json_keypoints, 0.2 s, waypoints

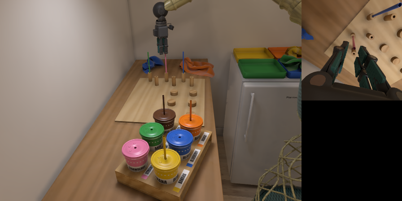R 813 -466 1021, 0 0 -100, -47 88 0, 26. Camera 555 854 1438, 23 -84 -49, -97 -22 -8
{"arm": {"points": [813.5, -465.8, 1140.7, 824.2, -486.2, 1020.7, 802.7, -445.6, 1020.6]}}

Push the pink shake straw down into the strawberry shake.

{"arm": {"points": [813.6, -466.6, 1124.0, 824.5, -486.9, 1004.0, 803.0, -446.3, 1004.0]}}
